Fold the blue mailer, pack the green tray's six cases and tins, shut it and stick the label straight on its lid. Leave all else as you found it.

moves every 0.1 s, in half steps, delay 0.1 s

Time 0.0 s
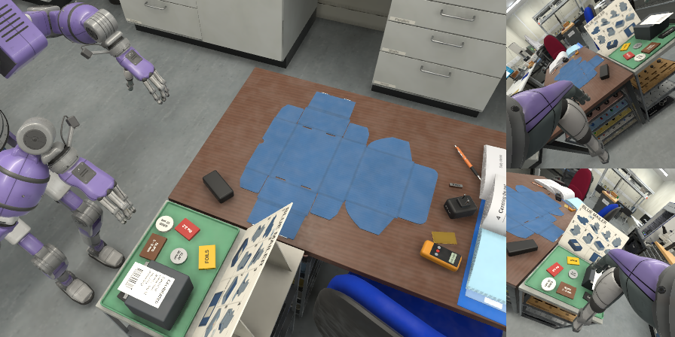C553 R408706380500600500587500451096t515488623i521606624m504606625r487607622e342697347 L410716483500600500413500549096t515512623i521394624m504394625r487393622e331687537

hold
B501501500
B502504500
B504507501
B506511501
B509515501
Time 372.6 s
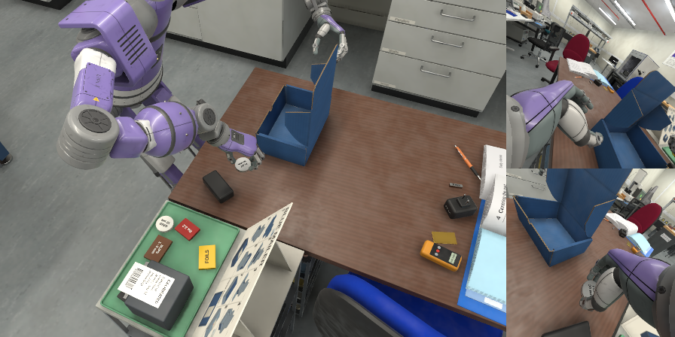C553 R483732427494600505600506504039t515521625i520573625m504576625r487570622e416644376 L551720527463542417409499540052t515486624i521419626m504420625r488419622e509642590

Rt499505499m500495499r500499500
Ri501499500
Rt499504499
hold
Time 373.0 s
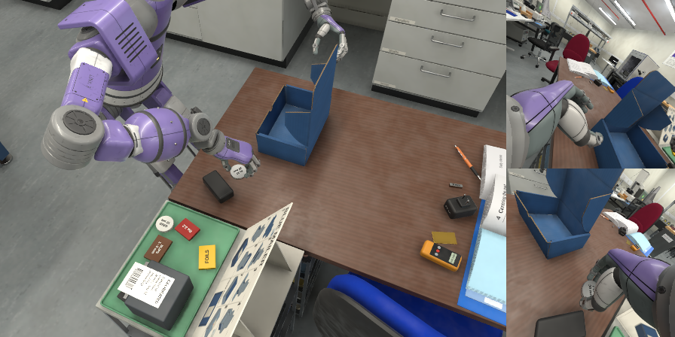C553 R481732423493600505600506506039t515521625i521572625m504576625r487569622e411644376 L551720527463542417409499540052t515486624i521419626m504420625r488419622e509642590

R500500498i500499500m501496499
R499500494500502500500
R497498488
R494498481500504500500
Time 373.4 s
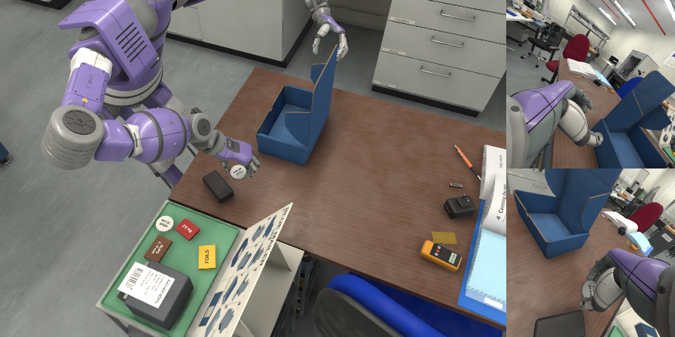C553 R481732422493600505600506505039t515520624i521572625m504575625r487569622e411644376 L551720527463542417409499540052t515486624i521419626m504420625r488419622e509642590

R493496473500506500500e478492499
R492494469500508500500m500496499
R490494465500510500500e470488500
R487496460500510500500
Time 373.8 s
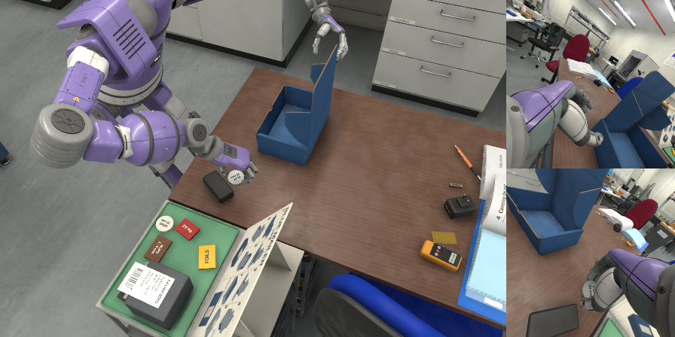C553 R479731416494600506600506499039t515520624i521572625m504575625r487569622e405642376 L551720527463542417408499540052t515486624i521419626m504420625r488419622e509642590

R485492456498512500500e461490503
R481492455500512500500
R481492455500514500500e457494505
R481492457500514500500
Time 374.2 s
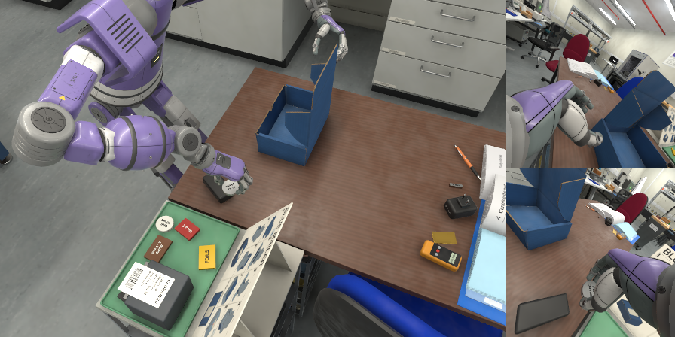C553 R475730406495600506599506491039t515520624i521572625m504575625r487569622e396641377 L551720527463542417409499540052t515486624i521419626m504420625r488419622e509642590

R479494459500514500500e457502509
R478496461500514502500
R478496465498514502500e457516509
R481496474498512500500e459520509
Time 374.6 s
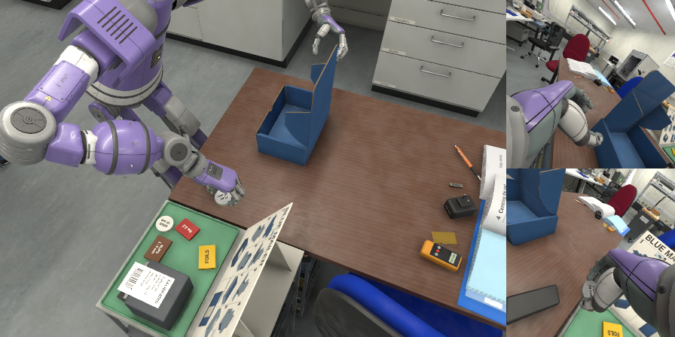C553 R471729398495600506598506481039t515520624i521572625m504575625r487569622e387643379 L551720527463542417409499540052t515486624i521419626m504420625r488419622e509642590

R484498480500510500500
R488500484500508500500
R488502486500508502500
R484502486500510500500
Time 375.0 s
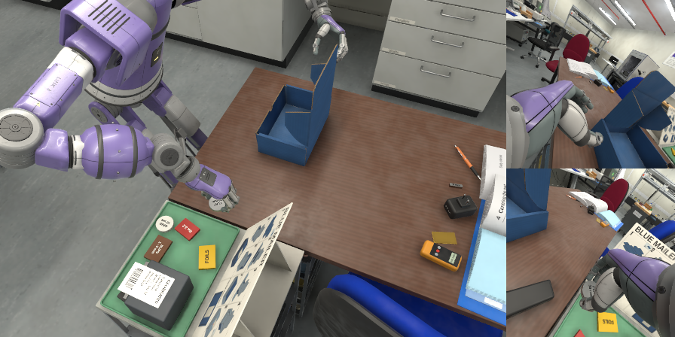C553 R468729395496600507597506475039t515520624i521572625m504575625r487569622e381648380 L551720527463542417409499540052t515486624i521419626m504420625r488419622e509642590

R484502484500512500500e504462502
R487502490500510500500e491490505
R490504497500508500500
R492502497500506500500e510476499
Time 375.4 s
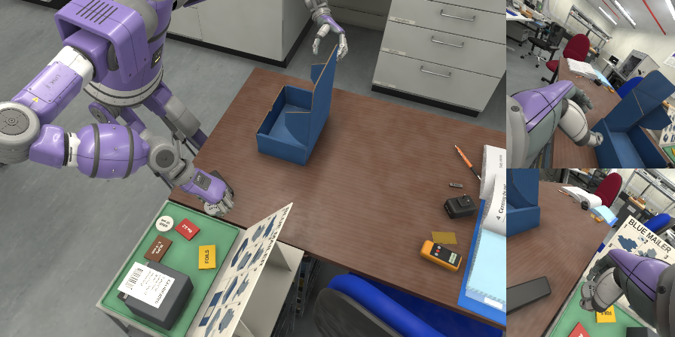C553 R465729393496600507594506467039t515520624i521572625m504575625r487569622e379645381 L551720527463542417409499540052t515486624i521419626m504420625r488419622e509642591

R494506499500506502500e531454494
R497510508500506502500
R502514518500506500500e484552500
R507516525
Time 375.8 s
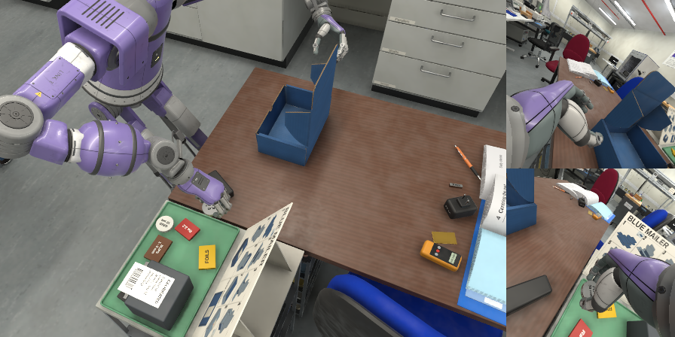C553 R465731393496600507593507464039t515520624i521572625m504575625r487569622e383640380 L552720527463542417409499540052t515486624i521419626m504420625r488419622e509642590

R514514534
R519512541500498500500e493594509
R527510547500496500500e518566502
R532506550500492500500e532552498
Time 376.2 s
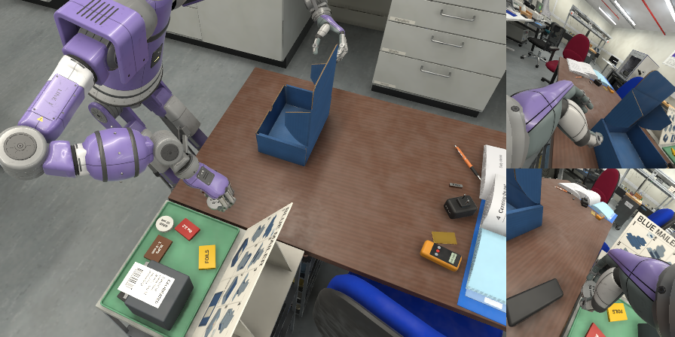C553 R467734400496600508593506463039t515520624i521572625m504575625r487569622e377662382 L551720527463542417409499540052t515486624i521419626m504420625r488419622e509642590

R536504557502488500500e536560500
R534502554500486500500e540550501 Le502498496
R536498557500486500500e546542499
R536496555500484500500e551532498
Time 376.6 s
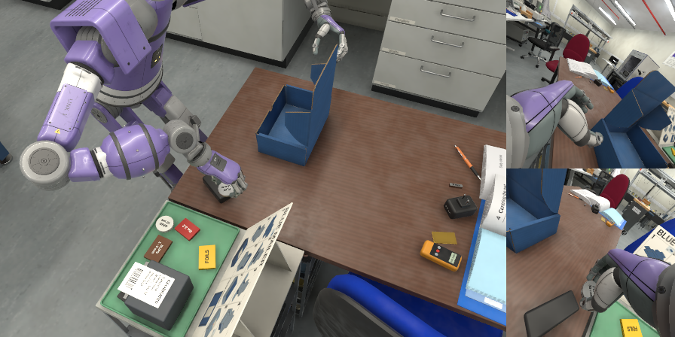C553 R475735413495600507596507472039t515520624i521572625m504575625r487569622e387675382 L551720527463542417408499540052t515486624i521419626m504420625r488419622e509642590

R534494554500482500500e551526498
R530492550500482500500e549518498
R527490547502484500500e547512497
R523492543502484500500e543506495
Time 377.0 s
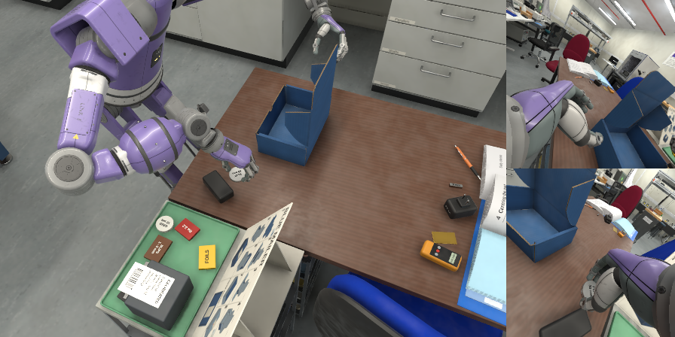C553 R481734423494600507598507483039t515520624i521572625m504575625r487569622e395679382 L551720527463542417408499540052t515486624i521419626m504420625r488419622e509642590

R520490539500484498500e541502497
R516492534500484500500e537498496
R515492530500486500500
R513492524500488500500e528494499
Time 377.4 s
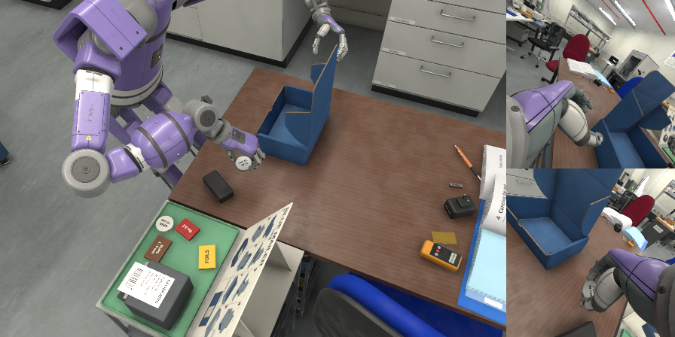C553 R485732431493600506600507495039t515520624i521572625m504575625r487569622e404679381 L551720527463542417409499540052t515486624i521419626m504420625r488419622e509642590

R510494517502490500500
R509496513502492500500e517492496
R503498510
R503496506500498500500
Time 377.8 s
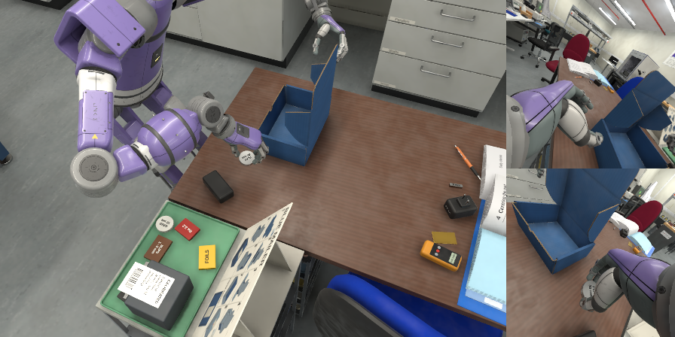C553 R487731434493600506600507501039t515520624i521572625m504575625r487569622e409678381 L551720527463542417409499540052t515486624i521419626m504420625r488419622e509642590

R502498504
hold
hold
hold
R511500525498504500500
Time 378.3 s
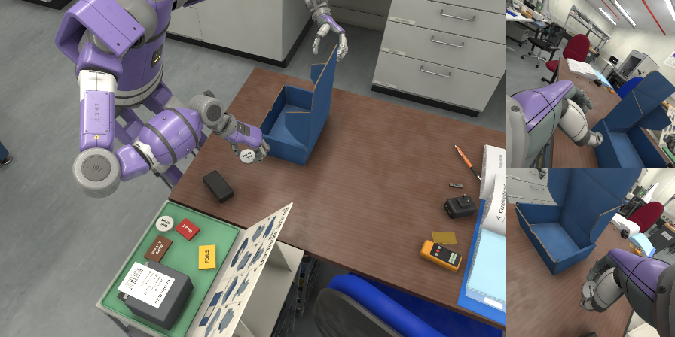C553 R487731435493600506600507502039t515520624i521572625m504575625r487569622e410679381 L551720527463542417409499540052t515486624i521419626m504420625r488419622e509642590

R524500551498508500500
R534500566498510500500e577542531
R537500565498510500500
R537500563498510498500
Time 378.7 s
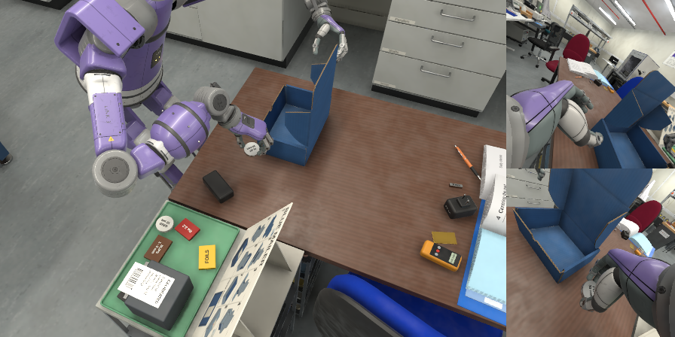C553 R492731443493600506600507497039t515520624i521572625m504575625r487569622e420685385 L551720527463542417408499540052t515486624i521419626m504420625r488419622e509642590

R537502563500512498500
R533500562500512498500
R531500562500512498500e569526550
R531498564500510498500
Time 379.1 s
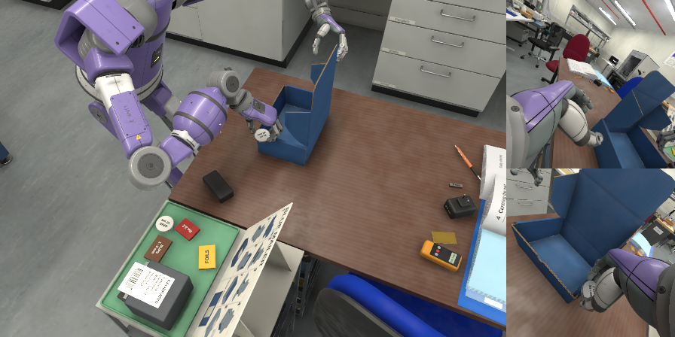C553 R499731456494600506599506489039t515520624i521572625m504575625r487569622e434693394 L551720527463542417408499540052t515486624i521419626m504420625r488419622e509642590

R531498560498510498500
R535500561498506496500
R539504559498504496500
R546506556500502496500
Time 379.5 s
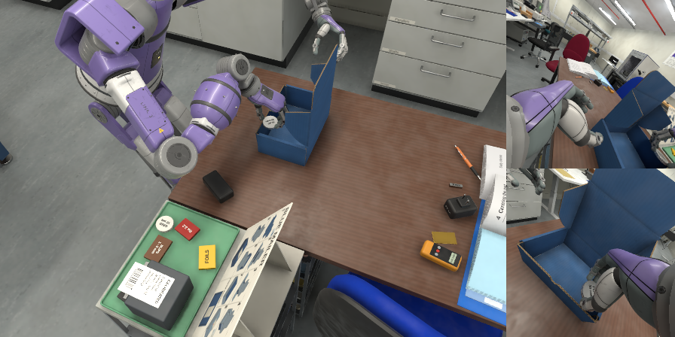C553 R506731469496600506598504482039t515520624i521572625m504575625r487569622e447697405 L551720527463542417409499540052t515486624i521419626m504420625r488419622e509642590

R548510550500502496500e543502549
R552522540498504496500
R551534530498506496500
R542548517500508496500t501505499
